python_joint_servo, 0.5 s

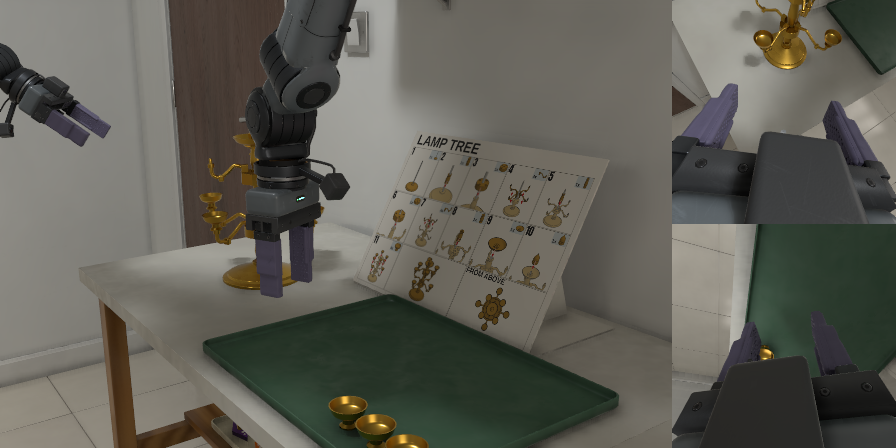R joints -49 44 -31 105 -1 -43 -28, 6 -296 143, 0 0 -100, 99 -17 0, 56. L joints 7 67 -62 99 -16 20 24, 309 238 275, 24 -77 -59, -95 -30 0, 94. Torso joints 782. Base. Camera -828 -702 450, 90 36 -25, 37 -93 -2
right.servo_j([-0.853, 0.775, -0.538, 1.831, -0.010, -0.747, -0.483])
right.gripper.move(0.056)
left.servo_j([0.121, 1.168, -1.077, 1.720, -0.281, 0.347, 0.416])
left.gripper.move(0.094)
torso.move(0.782)
base.move(0.000, 0.000, 0.000)

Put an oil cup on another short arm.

right.servo_j([-0.889, 0.807, -0.530, 1.621, 0.002, -0.498, -0.469])
right.gripper.move(0.060)
